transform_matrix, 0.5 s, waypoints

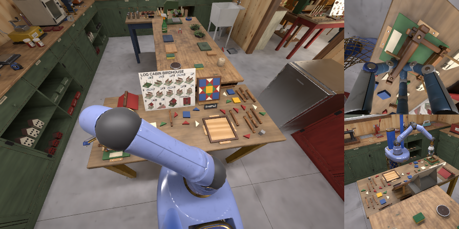R 315 452 109, -2 1 -100, 100 -1 -2, 9, tips 0 -18 145, 5 8 142, -5 8 142. Base. Head -8 55. Camera 11 141 767, 57 -8 -82, -14 -99 0
matrix: 0.006 1.000 -0.022 0.315 1.000 -0.006 0.009 0.452 0.009 -0.022 -1.000 0.109; gripper: 0.009; thumb: 0.000 -0.018 0.145; index: 0.005 0.008 0.142; middle: -0.005 0.008 0.142
base: 0.000 0.000 0.000
head: -0.140 0.961

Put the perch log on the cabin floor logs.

matrix: 0.006 1.000 -0.021 0.315 1.000 -0.006 0.010 0.452 0.010 -0.021 -1.000 0.085; gripper: 0.019; thumb: 0.000 0.011 0.127; index: -0.018 -0.011 0.119; middle: 0.018 -0.011 0.119
head: -0.141 0.960
